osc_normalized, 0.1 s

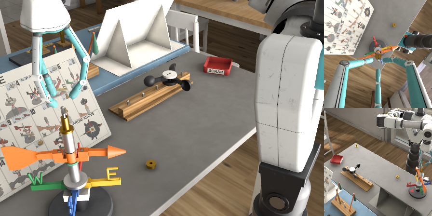R 435 216 1082, 0 0 -100, -98 19 0, 35, tips 0 -24 200, 21 12 199, -21 12 199. Base. Camera -71 625 1462, 45 -70 -55, -84 -54 0

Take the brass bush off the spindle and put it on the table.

[-0.003, -0.005, -0.078, 0.000, 0.000, 0.000, 0.60, 0.000, 0.000, 0.000, 0.000, 0.000, 0.000, 0.000, 0.000, 0.000, 0.000, 0.000, 0.000]
